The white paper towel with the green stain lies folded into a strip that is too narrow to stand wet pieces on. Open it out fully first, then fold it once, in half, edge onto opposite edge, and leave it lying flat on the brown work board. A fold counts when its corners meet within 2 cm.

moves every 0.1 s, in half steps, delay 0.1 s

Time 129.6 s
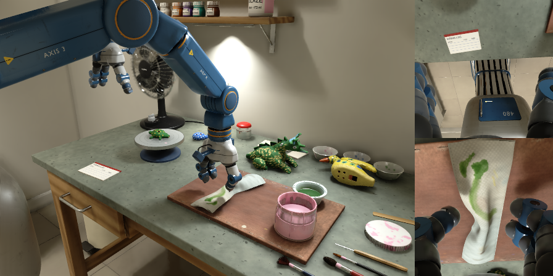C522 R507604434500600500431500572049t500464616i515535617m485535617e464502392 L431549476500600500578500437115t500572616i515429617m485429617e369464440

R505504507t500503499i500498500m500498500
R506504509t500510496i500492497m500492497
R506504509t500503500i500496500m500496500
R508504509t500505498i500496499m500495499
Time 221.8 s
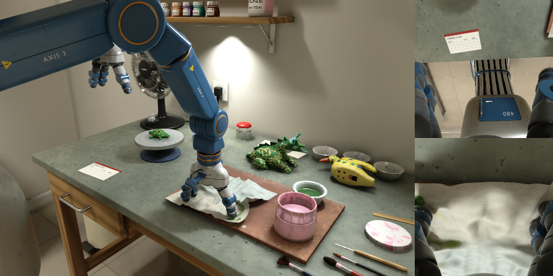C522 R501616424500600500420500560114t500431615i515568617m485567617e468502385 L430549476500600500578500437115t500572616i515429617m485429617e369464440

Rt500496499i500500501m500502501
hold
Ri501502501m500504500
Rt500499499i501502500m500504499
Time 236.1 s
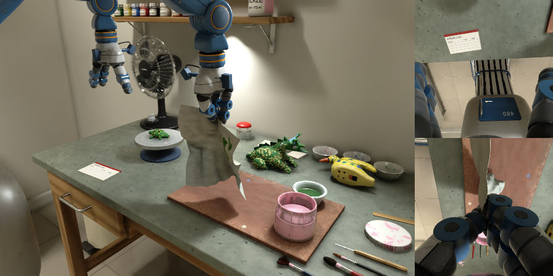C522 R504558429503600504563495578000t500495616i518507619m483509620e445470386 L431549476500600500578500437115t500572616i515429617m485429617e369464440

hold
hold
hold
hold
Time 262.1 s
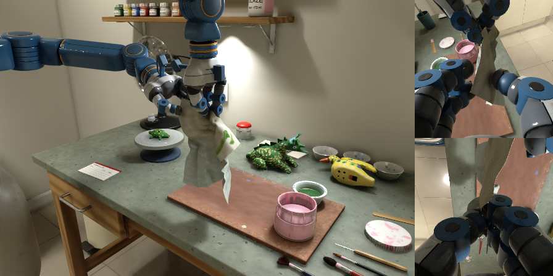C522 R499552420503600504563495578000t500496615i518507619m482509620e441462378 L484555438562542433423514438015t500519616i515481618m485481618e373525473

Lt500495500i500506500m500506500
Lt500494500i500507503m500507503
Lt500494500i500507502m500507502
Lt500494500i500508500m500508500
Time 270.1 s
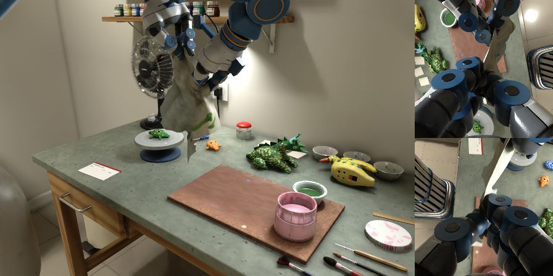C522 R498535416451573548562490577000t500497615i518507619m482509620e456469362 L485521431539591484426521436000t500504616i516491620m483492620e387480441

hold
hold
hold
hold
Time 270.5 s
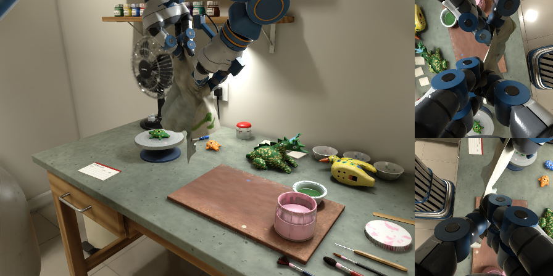C522 R498535416451573548562490577000t500497615i518507619m482509620e456469362 L485521431539591484426521436000t500504616i516491620m483492620e387480441

hold
hold
hold
hold
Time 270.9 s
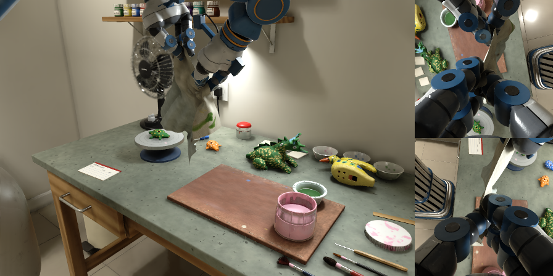C522 R498535416451573548562490577000t500497615i518507619m482509620e456469362 L485521431539591484426521436000t500504616i516491620m483492620e387480441

hold
hold
hold
hold
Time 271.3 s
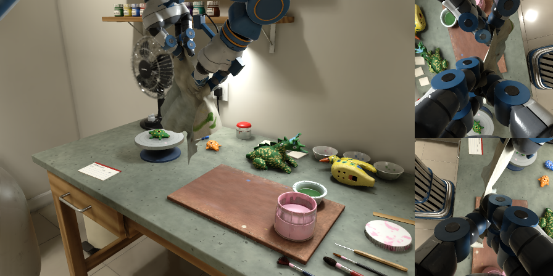C522 R498535416451573548562490577000t500497615i518507619m482509620e456469362 L485521431539591484426521436000t500504616i516491620m483492620e387480441

hold
hold
hold
hold
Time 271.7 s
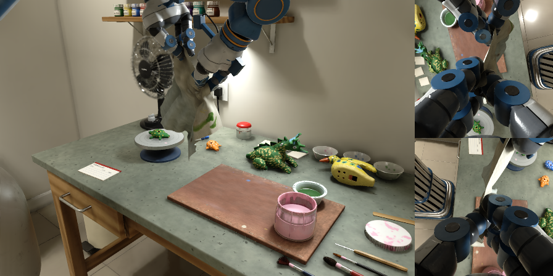C522 R498535416451573548562490577000t500497615i518507619m482509620e456469362 L485521431539591484426521436000t500504616i516491620m483492620e387480441

hold
hold
hold
hold
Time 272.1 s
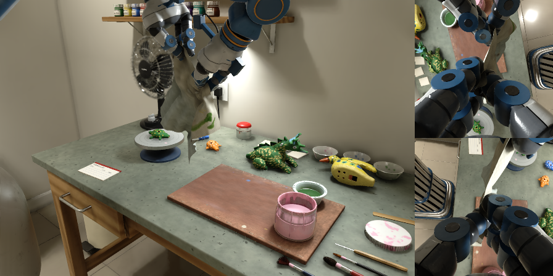C522 R498535416451573548562490577000t500497615i518507619m482509620e456469362 L485521431539591484426521436000t500504616i516491620m483492620e387480441

hold
hold
hold
hold
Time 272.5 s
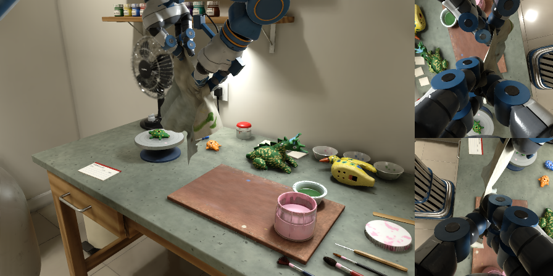C522 R498535416451573548562490577000t500497615i518507619m482509620e456469362 L485521431539591484426521436000t500504616i516491620m483492620e387480441

hold
hold
hold
hold
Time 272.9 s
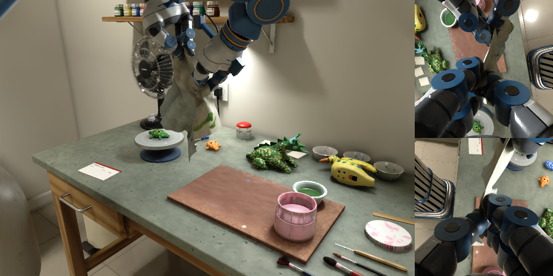C522 R498535416451573548562490577000t500497615i518507619m482509620e456469362 L485521431539591484426521436000t500504616i516491620m483492620e387480441

hold
hold
hold
hold
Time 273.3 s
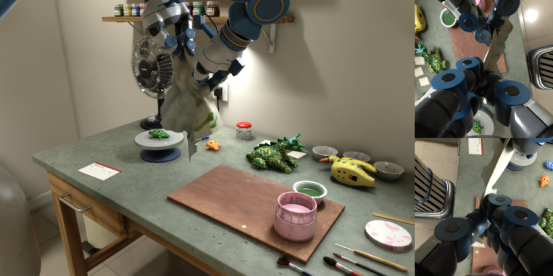C522 R498535416451573548562490577000t500497615i518507619m482509620e456469362 L485521431539591484426521436000t500504616i516491620m483492620e387480441

hold
hold
hold
hold
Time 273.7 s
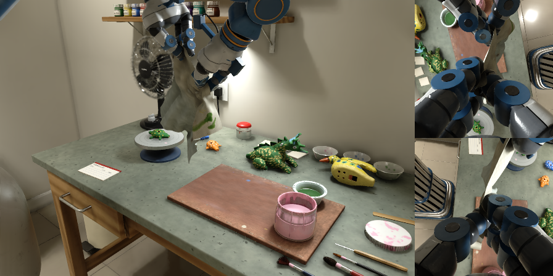C522 R498535416451573548562490577000t500497615i518507619m482509620e456469362 L485521431539591484426521436000t500504616i516491620m483492620e387480441

hold
hold
hold
hold
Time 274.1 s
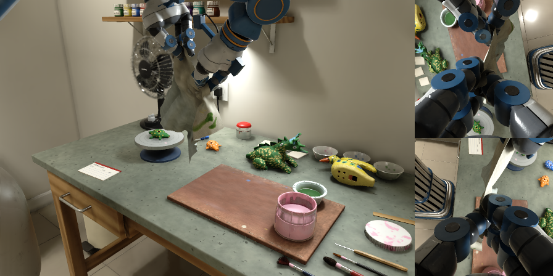C522 R498535416451573548562490577000t500497615i518507619m482509620e456469362 L485521431539591484426521436000t500504616i516491620m483492620e387480441

hold
hold
hold
hold
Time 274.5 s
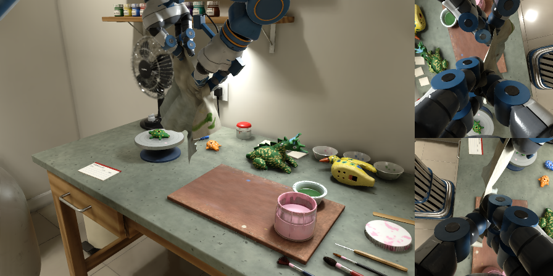C522 R498535416451573548562490577000t500497615i518507619m482509620e456469362 L485521431539591484426521436000t500504616i516491620m483492620e387480441

hold
hold
hold
hold
hold
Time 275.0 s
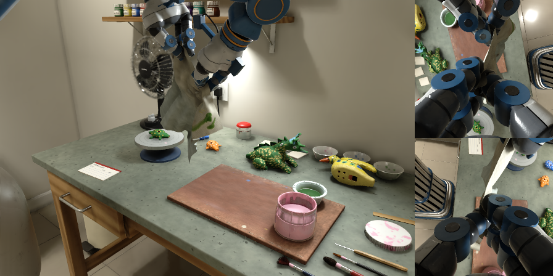C522 R498535416451573548562491577000t500497615i518507619m482509620e456469362 L485521431539591484426521436000t500504616i516491620m483492620e387480441

hold
hold
hold
hold
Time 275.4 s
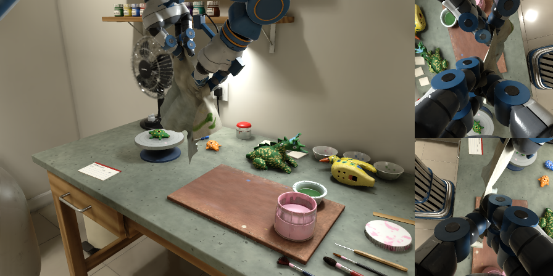C522 R498535416451573548562490577000t500497615i518507619m482509620e456469362 L485521431539591484426521436000t500504616i516491620m483492620e387480441

hold
hold
hold
hold
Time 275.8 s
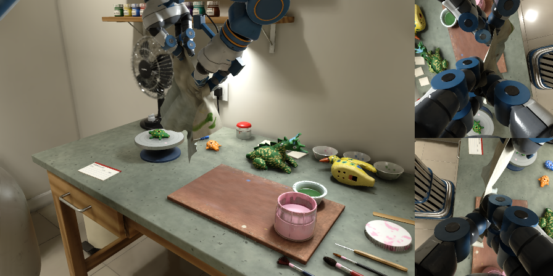C522 R498535416451573548562491577000t500497615i518507619m482509620e456469362 L485521431539591484426521436000t500504616i516491620m483492620e387480441

hold
hold
hold
hold
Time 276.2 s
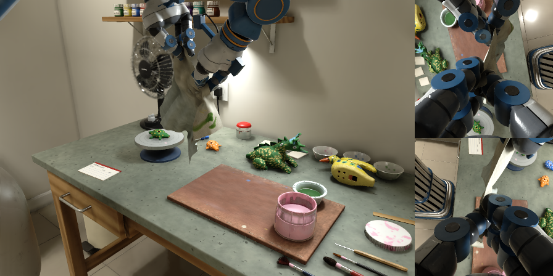C522 R498535416451573548562490577000t500497615i518507619m482509620e456469362 L485521431539591484426521436000t500504616i516491620m483492620e387480441

hold
hold
hold
hold
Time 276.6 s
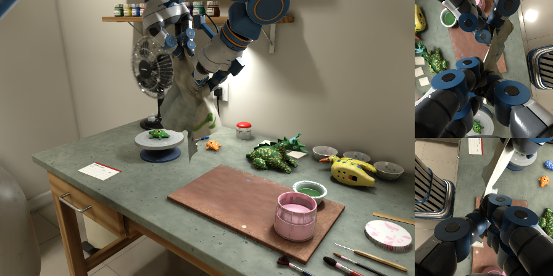C522 R498535416451573548562490577000t500497615i518507619m482509620e456469362 L485521431539591484426521436000t500504616i516491620m483492620e387480441

hold
hold
hold
hold
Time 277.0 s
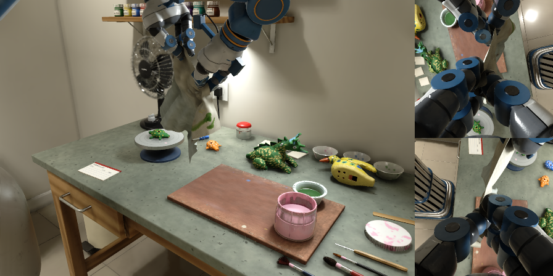C522 R498535416451573548562491577000t500497615i518507619m482509620e456469362 L485521431539591484426521436000t500504616i516491620m483492620e387480441

hold
hold
hold
hold
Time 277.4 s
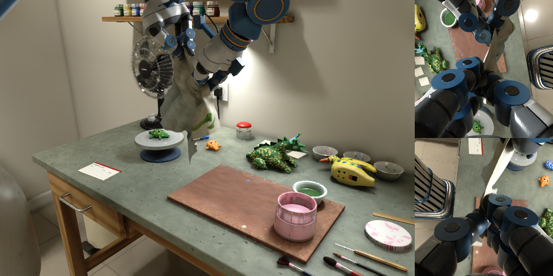C522 R498535416451573548562490577000t500497615i518507619m482509620e456469362 L485521431539591484426521436000t500504616i516491620m483492620e387480441

hold
hold
hold
Rt500504497i498496498m503494498
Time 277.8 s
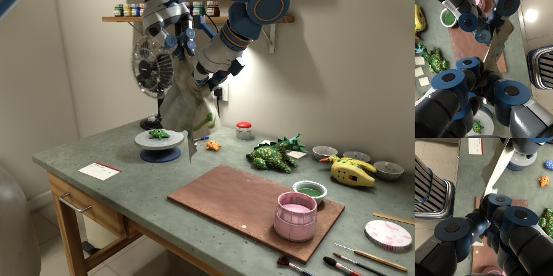C522 R498535416451573548562490577000t500497615i518507619m482509620e456469362 L485521431539591484426521436000t500504616i516491620m483492620e387480441

Rt500493501i498504500m503502499
Rt500483502i498512500m503510499
Rt500481501i497513498m503511498
Rt500483501i498516499m502515499
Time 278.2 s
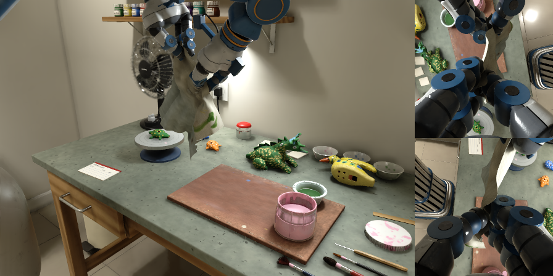C522 R498535416451573548562491577000t500489616i517510618m484511618e456469362 L485521431539591484426521436000t500504616i516491620m483492620e387480441

Ri499511499m500511499
Rm500507500
hold
hold
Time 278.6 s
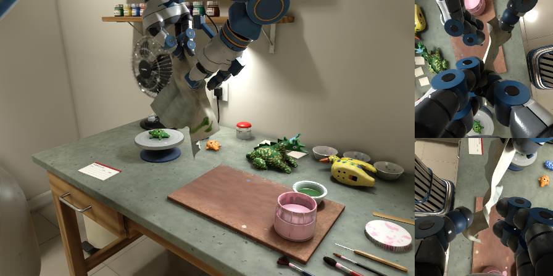C522 R498535416451573548562490578023t500476616i515522617m485522617e456469362 L485521431539591484426521436000t500504616i516491620m483492620e387480441

hold
R503492495t500495500i500505501m500505500
R512480488t500490500i500510501m500511500
R521472480t500488499i500512500m500512500
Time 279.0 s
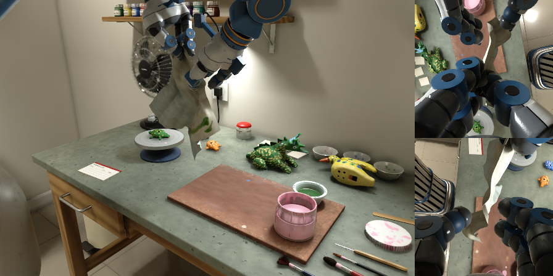C522 R498533415451573548562490578028t500474616i515525617m485524617e457469362 L485521431539591484426521436000t500504616i516491620m483492620e387480441

R522474478
R526482477500500502500
R535492477501502504500
R544504476503506506500t500499500
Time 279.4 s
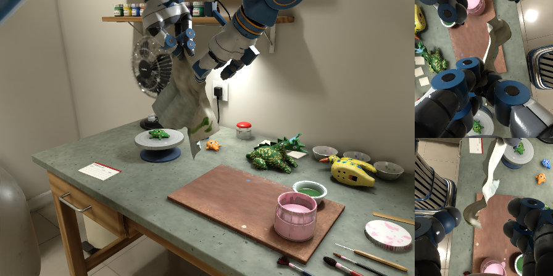C522 R504529411451573548563491577048t500464616i515535617m485534618e458471361 L485521431539591484426521436000t500504616i516491620m483492620e387480441

R552516474505508505500
R558522473507508507500
R562526474507508507500
R547524481505506505500
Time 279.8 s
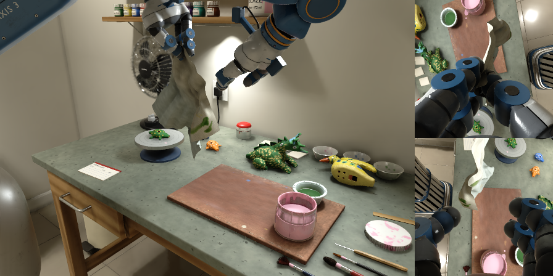C522 R516532405450568554567491573050t500463616i515535617m485535618e467481360 L485521431539591484426521436000t500504616i516491620m483492620e387480441

R521512490
hold
hold
hold
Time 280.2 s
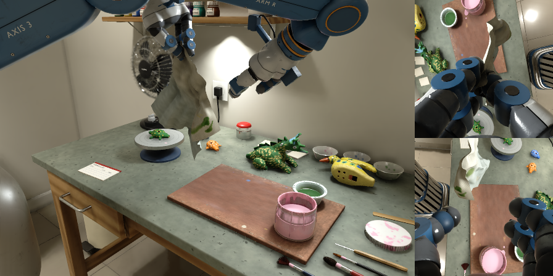C522 R521535403450567556569491572050t500463616i515536617m485535618e472489359 L485521431539591484426521436000t500504616i516491620m483492620e387480441

R502500500
hold
hold
hold
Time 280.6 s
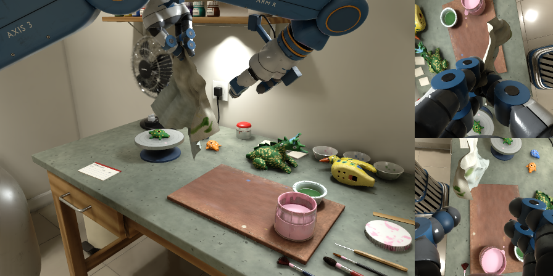C522 R521535403450567556569491572050t500463616i515536617m485535618e472490359 L485521431539591484426521436000t500504616i516491620m483492620e387480441

hold
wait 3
R495504495500502500500 L502502502506510497500e499506508
R490510492502504500500 L507504503509520492500
R488512490502504498500 L507506505511524492500
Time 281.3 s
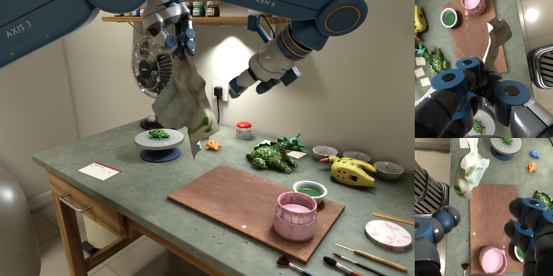C522 R521535403451567556569491571050t500463616i515536617m485535618e472489359 L485521431539591485425522438000t500504616i516491620m483492620e387480441

R488514490502504498500 L507504505513524492500
R490512490502504498500e490482500 L509504504513524492500
R490512490 L509504503511524492500
R490512490502504498500 L509504504510524490500
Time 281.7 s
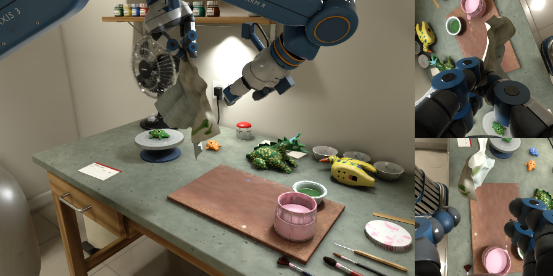C522 R518538401454566559571489569050t500463616i515536617m485535618e469484358 L487522432542589485416532456000t500504616i517492620m483492620e387482443

R490512490502504498500 L507504505510522490500
R488512490502504498500 L507506503513522492500
R488512490 L509506504513524492500
R490512490502504500500 L509506504511524492500
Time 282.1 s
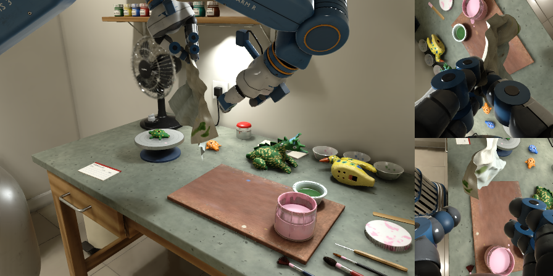C522 R516541399456566561573487567050t500463616i515536617m485535618e467480356 L489523433546588485413541474000t500504616i517492620m483492620e387483444

R490512492 L507504505511522492500
R493506495500502498500 L504502501507514495500
L500500500
R500500498
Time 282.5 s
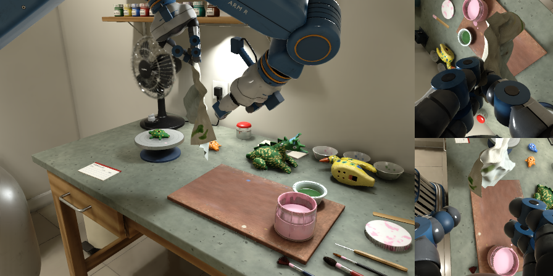C522 R514543397458566562575486565050t500463616i515536617m485535618e466478355 L491524434548586484412547491000t500504616i517492620m483492620e388485445

hold
hold
hold
hold
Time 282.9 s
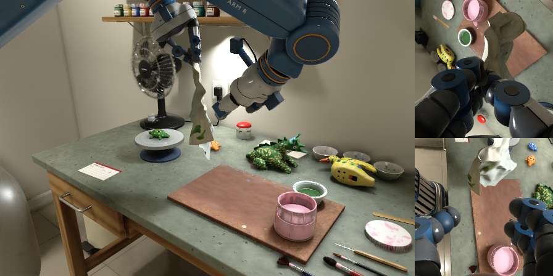C522 R514544397458566562575486565050t500463616i515536617m485535618e466478355 L491524434548586484412547491000t500504616i517492620m483492620e388485445

hold
hold
hold
hold
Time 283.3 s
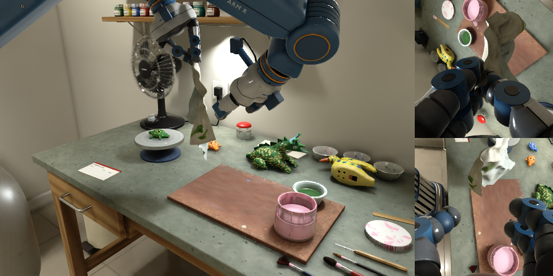C522 R514544397458566562574486565050t500463616i515536617m485535618e466478355 L491524434548586484412547491000t500504616i517492620m483492620e388485445

hold
hold
hold
R494512511501486508500t500503500i500496500m500496500
R488526523501472516500t500504500i500495500m500495500
